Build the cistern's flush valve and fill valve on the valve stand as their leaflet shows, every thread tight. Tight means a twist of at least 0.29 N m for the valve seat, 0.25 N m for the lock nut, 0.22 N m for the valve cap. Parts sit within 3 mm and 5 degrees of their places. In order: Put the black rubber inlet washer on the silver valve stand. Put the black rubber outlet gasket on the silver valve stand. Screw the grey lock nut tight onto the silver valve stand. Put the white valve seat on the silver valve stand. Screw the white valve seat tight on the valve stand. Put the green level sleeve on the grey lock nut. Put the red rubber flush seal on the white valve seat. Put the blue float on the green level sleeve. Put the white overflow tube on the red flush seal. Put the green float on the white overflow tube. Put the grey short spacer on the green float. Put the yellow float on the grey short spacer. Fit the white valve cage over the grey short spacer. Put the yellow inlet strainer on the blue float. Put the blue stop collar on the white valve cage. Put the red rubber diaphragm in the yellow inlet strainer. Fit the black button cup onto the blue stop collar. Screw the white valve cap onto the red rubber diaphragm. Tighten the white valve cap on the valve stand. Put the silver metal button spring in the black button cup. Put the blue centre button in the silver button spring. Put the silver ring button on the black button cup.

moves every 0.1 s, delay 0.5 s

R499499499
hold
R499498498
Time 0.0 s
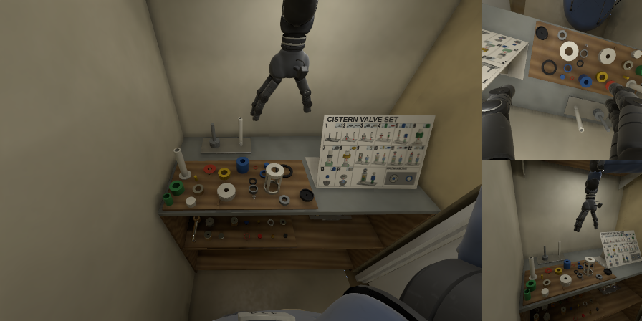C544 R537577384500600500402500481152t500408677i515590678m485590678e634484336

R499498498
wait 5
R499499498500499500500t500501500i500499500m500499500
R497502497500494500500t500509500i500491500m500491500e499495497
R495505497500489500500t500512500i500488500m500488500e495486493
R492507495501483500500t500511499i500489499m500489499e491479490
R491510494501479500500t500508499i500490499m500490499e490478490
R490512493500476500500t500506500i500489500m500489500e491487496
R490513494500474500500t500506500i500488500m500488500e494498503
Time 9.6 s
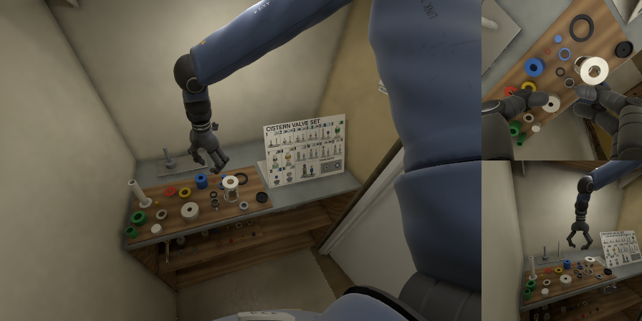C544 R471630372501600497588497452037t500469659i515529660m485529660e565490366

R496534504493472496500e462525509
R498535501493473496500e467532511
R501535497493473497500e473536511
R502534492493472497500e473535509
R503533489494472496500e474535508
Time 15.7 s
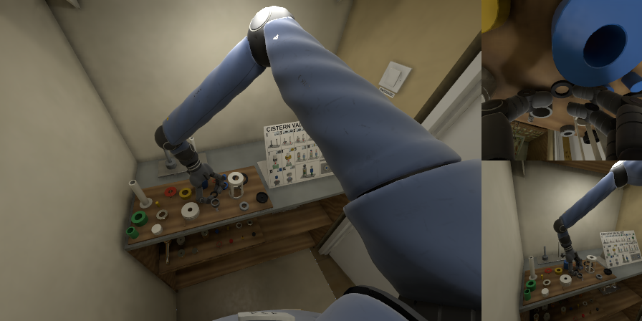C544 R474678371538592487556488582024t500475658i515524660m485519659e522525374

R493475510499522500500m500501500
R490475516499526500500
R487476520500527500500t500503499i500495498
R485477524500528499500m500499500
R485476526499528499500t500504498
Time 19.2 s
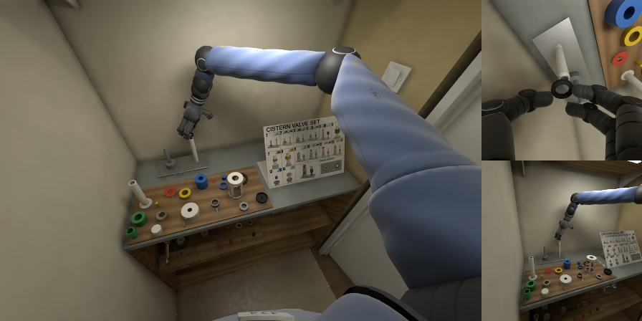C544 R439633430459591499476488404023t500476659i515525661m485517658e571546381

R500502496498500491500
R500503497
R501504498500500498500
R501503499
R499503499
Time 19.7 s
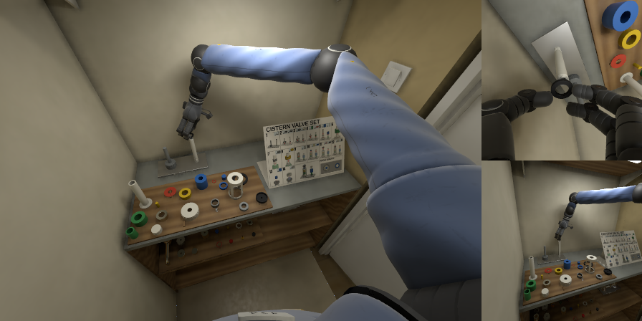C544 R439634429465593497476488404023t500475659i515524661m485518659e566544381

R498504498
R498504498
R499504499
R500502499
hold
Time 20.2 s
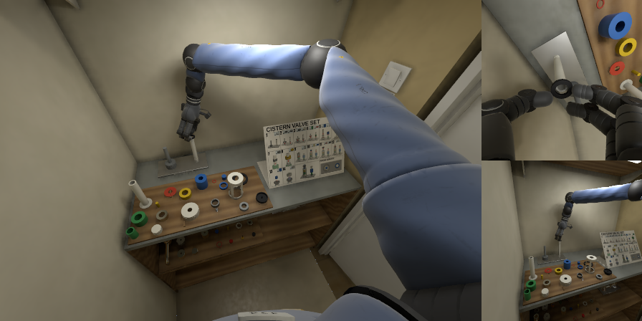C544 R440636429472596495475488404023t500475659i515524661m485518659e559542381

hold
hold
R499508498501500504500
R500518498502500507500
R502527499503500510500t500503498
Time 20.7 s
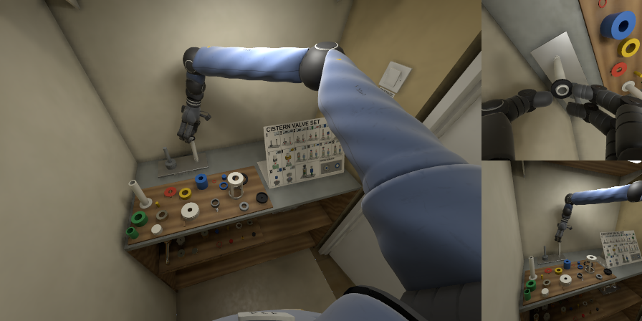C544 R440639429473596495475488404023t500475659i515524661m485518659e559543381

R501529499503500512500t500504498
R501532499503500513500i500494498
R500532499504500513500t500505498m500499500e532537496
R500534498i500493497
R499533498501500504500
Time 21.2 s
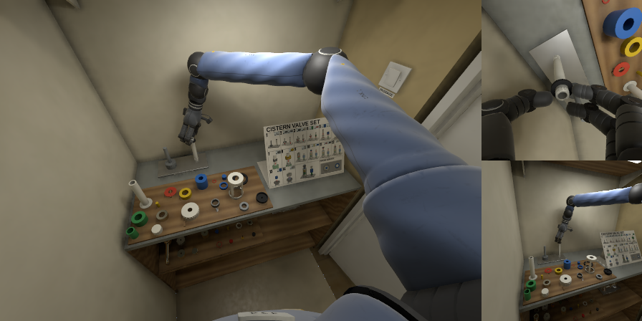C544 R440643429468595496476488404023t500475659i515524661m485518659e564547382

R498533498
R500531499t500503498i500495497m500501500
R500525499t500502499i500495498
R500519498
R500510498
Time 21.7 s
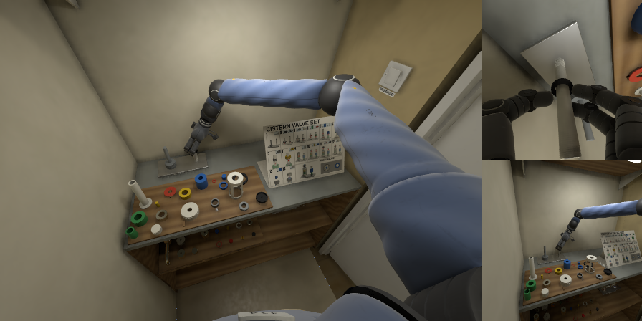C544 R440659429451587501478489403023t500476659i515524661m485518659e578564380

R500502499
hold
hold
Rt500501499i500498499
Rt500501500i500499500
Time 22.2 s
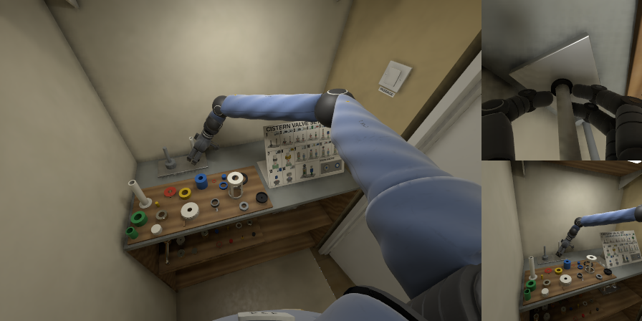C544 R440675428449586501478488403023t500475659i515524661m485518659e578574379

Rt500498500i500502500m500502500
Rt500497500i500503500m500503500
Rt500495500i500505500m500506500
Rt500493500i500506500m500510501
Rt500495500m500509501
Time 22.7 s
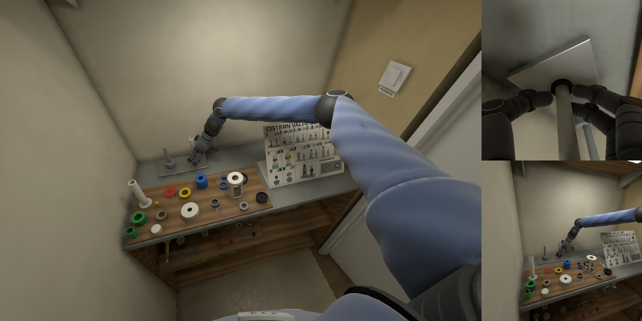C544 R440675428449586501478488403023t500475659i515524661m485518659e578575379

Ri500502499
Rt500500499
hold
hold
hold
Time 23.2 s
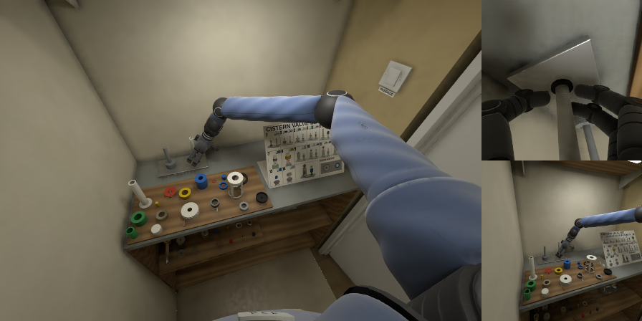C544 R440675428449586501478488403034t500470659i515529661m485524659e578575379

R499493499
R499482499501499499500
R500470499502497498500
R502462498502495497500
R508462495502492496500e497468504
R515464492502490495500
R525471488503487494500
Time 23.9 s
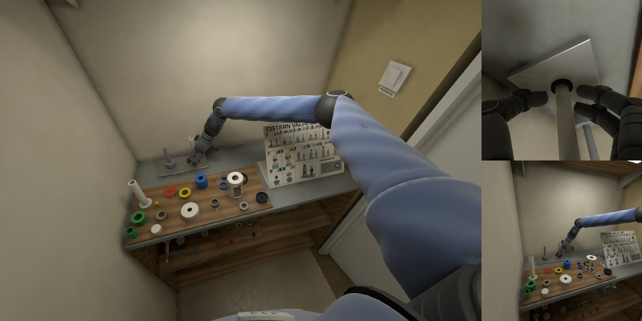C544 R440675428449586501478488403040t500468658i515531660m485530660e578574379

R535480485503484493500
R543486483503482492500
R547489482504480491500
R548490480504479491500
R548491477504480491500e518475494
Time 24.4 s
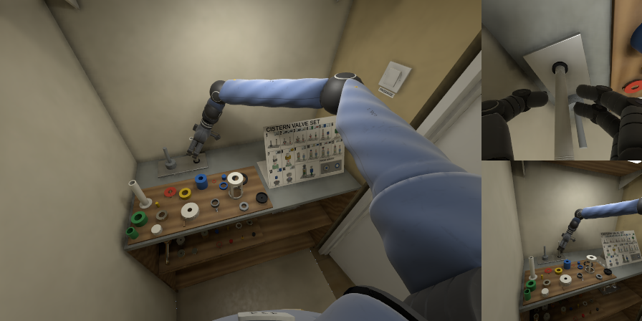C544 R444658427454589499488493401040t500468658i515531660m485530660e580560380

R547492474504480491500e519475493
R546492472504480491500e519476492
R546492470505480491500e519478491
R544491469505479491500e521477490
R541493469505480491500e517480491
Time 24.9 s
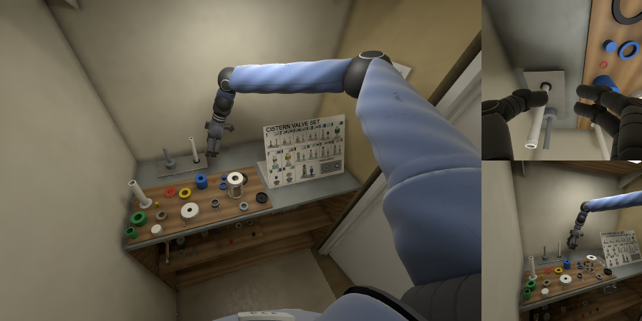C544 R466650418467594494521501402040t500468658i515531660m485530660e591546378

R537496470505481491500e514484492
R531504474504483492500e511489494
R526514479503487493500e507499497
R518526485502491494500e500510502
R510537491501495496500e496519505
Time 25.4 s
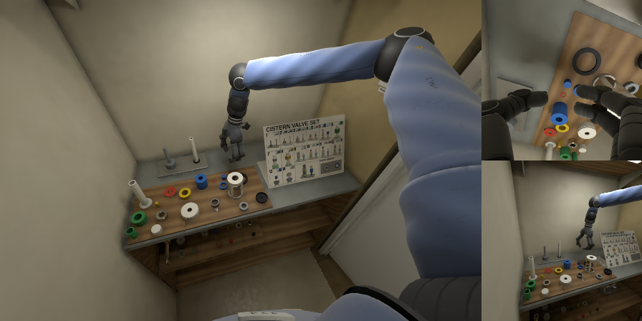C544 R491646404484599495555505417040t500468658i515531660m485530660e603533372

R503542496500498497500
R501542498
R500534498
R500522498501500499500
R499511498
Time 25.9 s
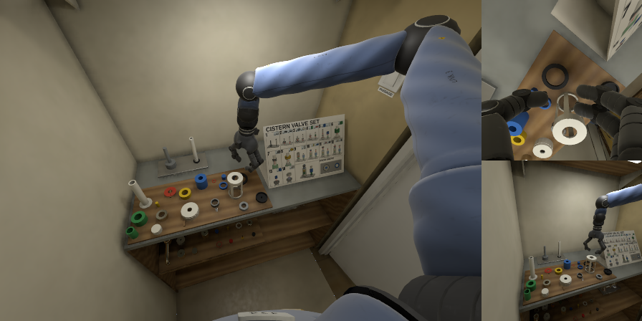C544 R507652393497600500575502434040t500468658i515531660m485530660e609529370

hold
hold
hold
hold
R499500499t500506500i500495500m500495500
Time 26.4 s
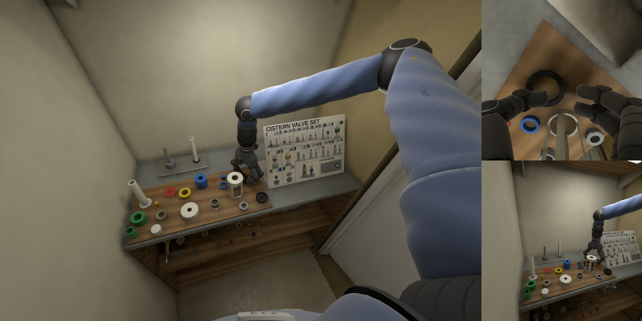C544 R508671391500600500577500436040t500468658i515531660m485530660e605540373

R499502499
R499504498i500495500m500495500
R499504498i500495500m500495500
R499504498t500502500i500495500m500495500
R499504498m500497500
R498504498t500503500
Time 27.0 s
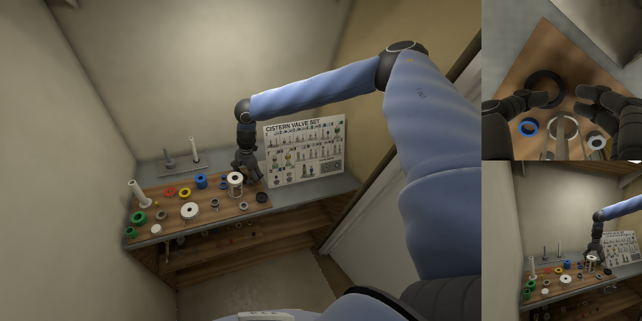C544 R508672391500600500577500436034t500471658i515528660m485528660e605541373

R498504498t500500499m500499500
R499503498t500502500e498502501
R499503498t500501500i500499500m500499500
R499503499m500500501
R499505498
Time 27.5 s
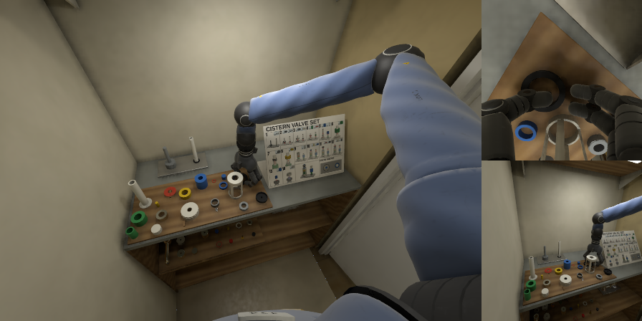C544 R508675391500600500577500436024t500475658i515522660m485521660e604543374

R499503499
R499504499m500500499
R500504499m500500499
R499498499i500501500
Rt500500501
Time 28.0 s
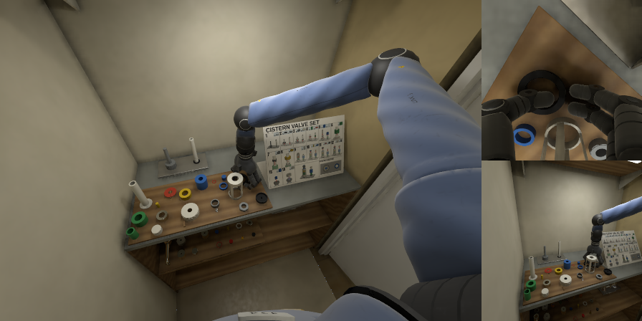C544 R508679391500600500577500436021t500477658i515521660m485521660e603545374

hold
R500499499
hold
hold
Rt500502500i500499501m500499501
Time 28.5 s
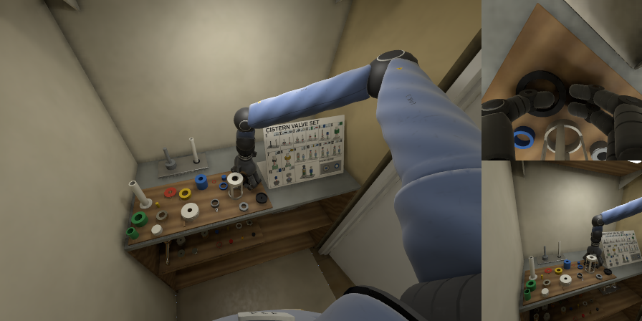C544 R508680391500600500577500436021t500477658i515521660m485521659e603546374

Rt500505500i500495501m500496501
Rt500505500i500495500m500495500
Rt500504500i500494500m500495500
Rt500503500i500494500m500495500
Rt500503500i500495500m500495500
Rt500503500i500495500m500495500
Rt500504500i500494500m500495500
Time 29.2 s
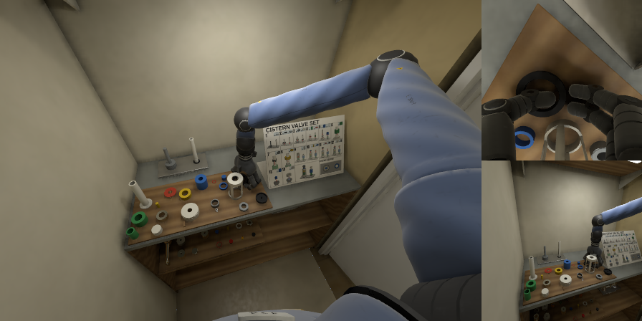C544 R508680390500600500577500436016t500480659i515519661m485519660e603546374

Rt500499500i500499500m500495500
Rt500501498i500499498m500499498
Rt500504496i500497497m500497497
Rt500508496i500495497m500496497
R499497499
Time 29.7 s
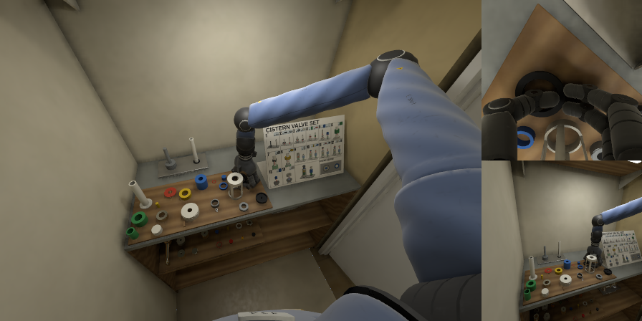C544 R508680390500600500577500436004t500485659i515511661m485511660e603546374

R499493498i500494498
R499485498500501500500t500507496i500494497m500494497
R499477499500503500500
R499467500500504500500
R499459500500505500500
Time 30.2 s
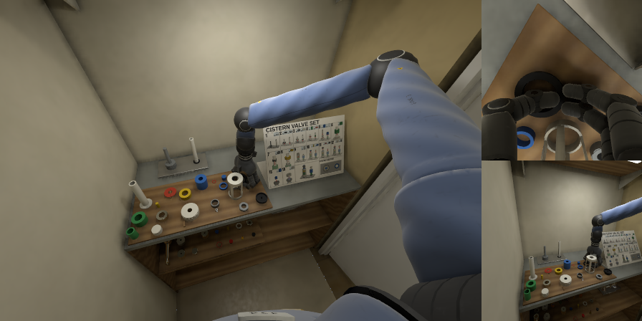C544 R508680390500600500577500436003t500485658i515511660m485510660e603546374

R499452500500505500500e507473494
R498448499499506500500e503471494
R494451496499508499500e499462494
R490458493499510499500e491461495
R481470486500515499500e485476500
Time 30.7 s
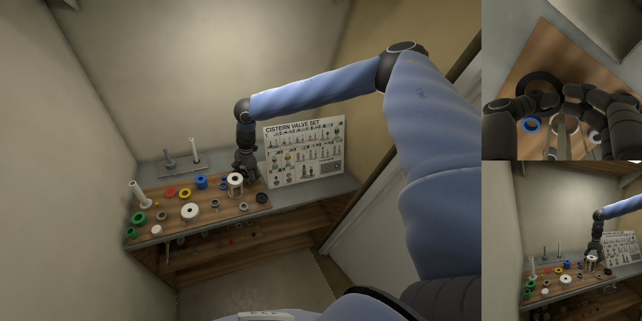C544 R508669390500600500574500433002t500485659i515510660m485510660e605542373

R472484479500519500500e479492505
R464496473499523500500e467488507
R459503470499526500500e458490509
R457506468500527500500e458502511
R457508468500527500500e459510511
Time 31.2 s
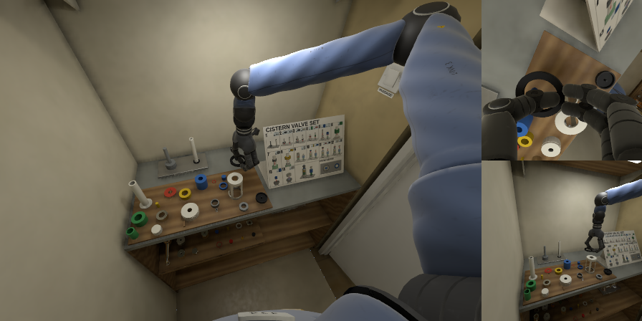C544 R505645389500600500563500422002t500485659i515510660m485510660e605523370

R459509468500527500500
R458510468500527500500
R458511469500527501500
R457514468499527501500
R458515467499527501500e455520505
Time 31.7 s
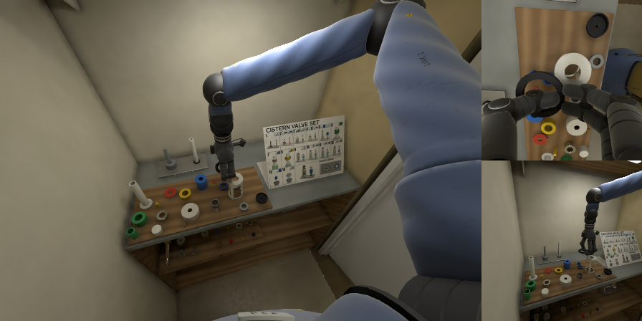C544 R485645375500600500522500402002t500485659i515510660m485510660e587518374

R459516467500527500500e448503500
R461518469501526500500e449501498
R464520471500524501500e456514498
R472524476500520501500
R481526485500515501500
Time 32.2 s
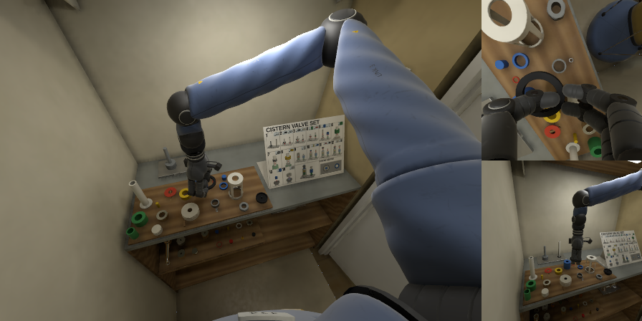C544 R463652358500600499472499404002t500485659i515510660m485510660e564527379

R490524491500509501500
R496518495500504501500
R499509497
hold
hold
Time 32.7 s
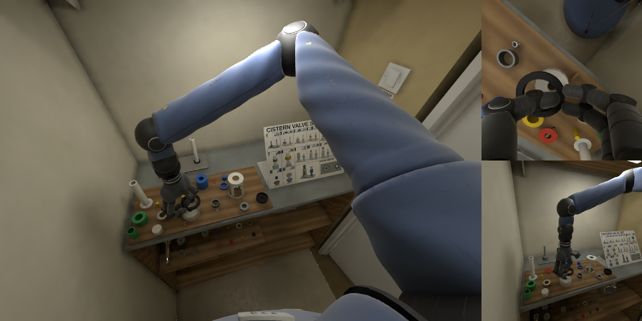C544 R446664344500600500435500424002t500485659i515510660m485510660e539532379

hold
R499500500
R499502501500501499500
R500503501
R500504500
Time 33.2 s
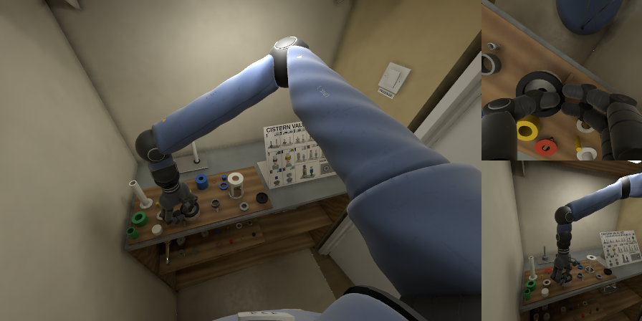C544 R444670343499600499430499428002t500485659i515510660m485510660e535540379

R500504499
R499504499
R499504499
hold
R499499499
R500499499
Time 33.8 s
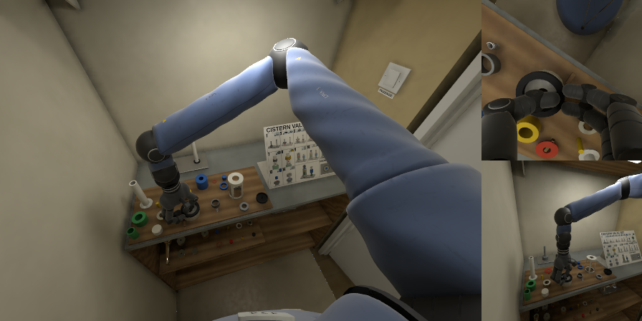C544 R444672343500600499430500429002t500485659i515510660m485510660e535541379

hold
hold
hold
hold
Rt500505497i500496498m500496498
R500497499501500501500t500502499i500499499m500499499
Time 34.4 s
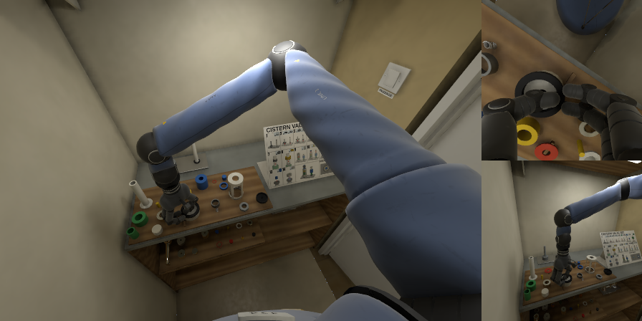C544 R444673343500600499430500429002t500485659i515510660m485510660e534542380

R501491501504500504500t500499500i500501500m500501500
R503486502507500508500t500497500i500503500m500503500
R504486503507500510500t500496500i500504500m500504500
R505489503507501510500t500493500i500508500m500508500
R505490504507501509500t500486500i500515500m500515500
R504490504507501509500t500482503i500521503m500521503
R503491504507500509500t500482510i500525515m500525515
R504493504506500509500t500475517i500522516m500522516
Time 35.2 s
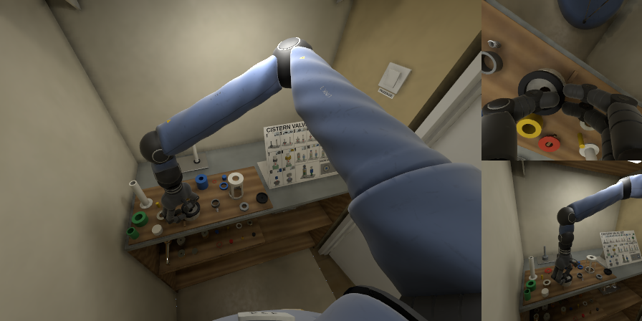C544 R445670344494600505430500429005t500484659i515512660m485511660e539540380

R505494503506500509500t500480513i500515510m500515510
R505495503506501508500t500488507i500511505m500511505
R503497502506501507500i500507502e518507501
R501498501505500506500
R500498500503500504500t500500499
